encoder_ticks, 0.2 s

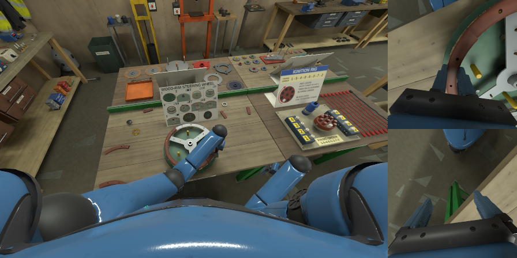R joints 50 -8 121 0 -113 -16, 269 -439 100, 0 0 -100, 56 83 0, 94. L joints -44 25 73 0 -99 24, 447 -136 75, 0 0 -100, 35 94 0, 25. Torso joints 789. Base. Camera 101 -1 848, 55 -1 -83, -2 -100 0
2614,1955,3426,2047,765,1868,94,1549,2337,2882,2048,924,2317,25,789,0,0,2048

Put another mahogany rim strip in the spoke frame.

2614,1954,3426,2047,765,1868,94,1550,2335,2870,2048,938,2316,0,789,0,0,2048
